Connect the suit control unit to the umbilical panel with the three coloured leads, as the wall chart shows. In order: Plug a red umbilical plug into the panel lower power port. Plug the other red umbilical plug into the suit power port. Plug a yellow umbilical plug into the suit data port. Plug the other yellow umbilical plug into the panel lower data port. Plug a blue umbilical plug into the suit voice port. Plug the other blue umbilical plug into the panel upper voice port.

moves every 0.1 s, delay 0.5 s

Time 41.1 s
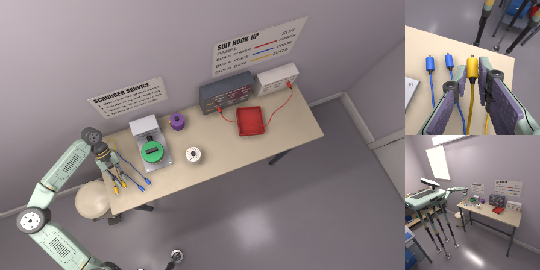C572 R405785292537570439421489440017e342747251

R487435511503470497500e491496479
R489436509502471496500e494493481
R492435504502471496500e495495484
R495437497502473495500e496495485
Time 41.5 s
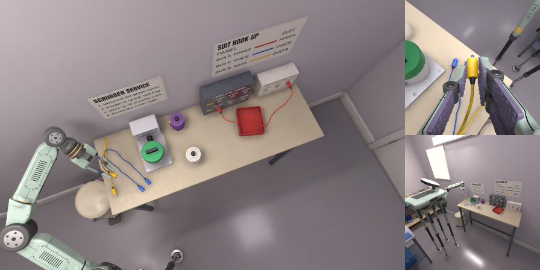C572 R400758297562569462454494412017e335739238

R499437490502474495500e497492482
R503436485502475494500e498491484
R506437481503475494500e500490486
R506437481503475493500e503488489
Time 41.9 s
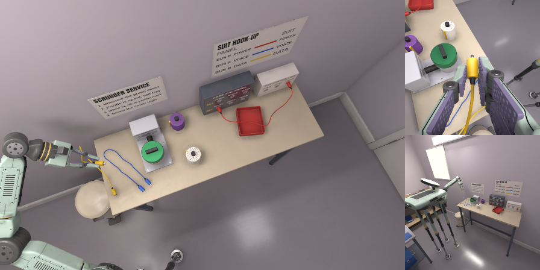C572 R395730301575567495495498400017e331737230

R505438480504476493500e507483490
R505438480504477494500e512477492
R505444482504479495500e515476493
R505453486504482496500e516479498
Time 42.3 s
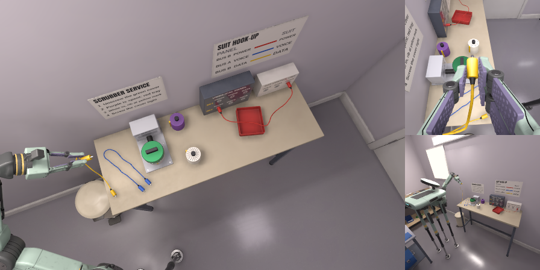C572 R395703297575561526533500406017e330733223

R503466490503486497500e515487509
R502478493502491498500e512495519
R500490498e507499516
Re503500507
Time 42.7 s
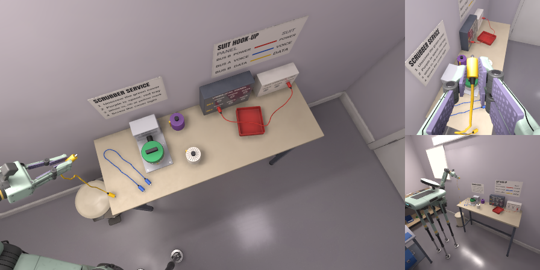C572 R397676288566552554563500423017e333726218

hold
hold
R501500500
hold
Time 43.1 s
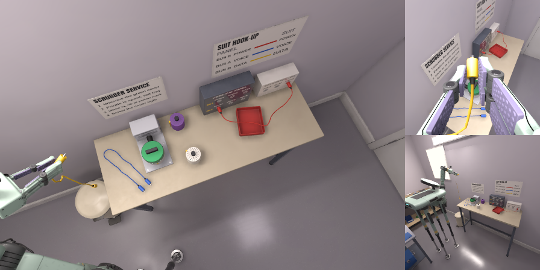C572 R398663283557548567576500435017e340719221

hold
R501500500
hold
hold
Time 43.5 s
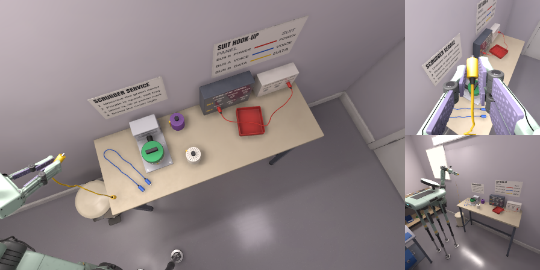C572 R398663284557548567576500435017e340719223

hold
hold
B500499500
B499497500
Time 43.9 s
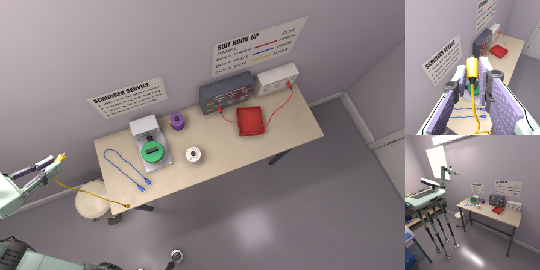C572 R398663284557548567576500435017e341719223

R500500500500499500500 B499495500
B498492500
B498489500
B497485500
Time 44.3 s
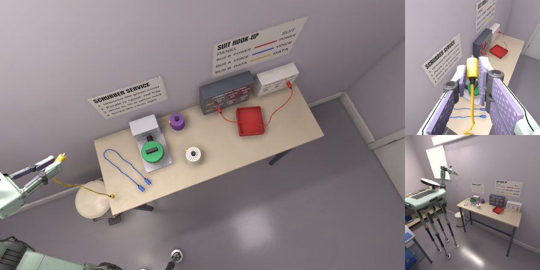C572 R398663284557548567576500435017e341719223

B497483500
B496480500
B496478500
B495476500
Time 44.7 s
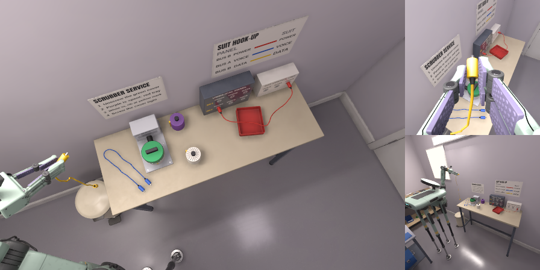C572 R400663284557548567577500436017e343719223

B494473499
B494471499
B494468500
B494466500
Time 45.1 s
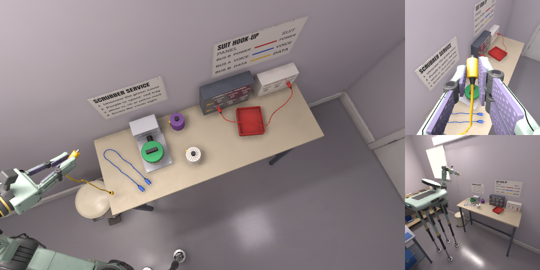C572 R408663286557548567577500436017e350719225

B493464500
B492462500
B492461500
B492460499
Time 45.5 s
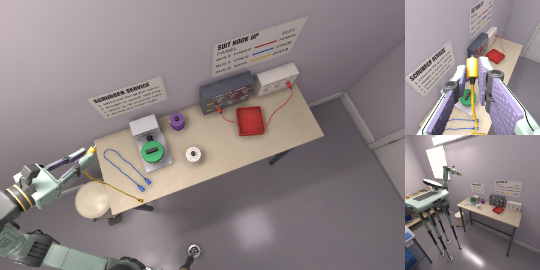C572 R420663289557548567576500436017e361719228

B492458499
B491456500
B491455500
B491455500
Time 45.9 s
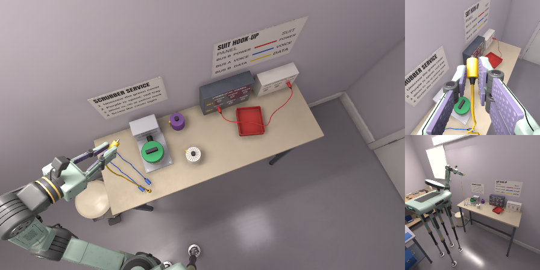C572 R435663293557548567576500436017e376719232

B491455500
B491454500
B491453499
B491454499
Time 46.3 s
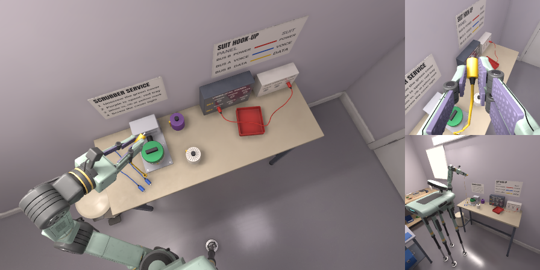C572 R453663298557548567576500435017e393719237

B491455500
B490454500
R501500500 B491455500
B491455500
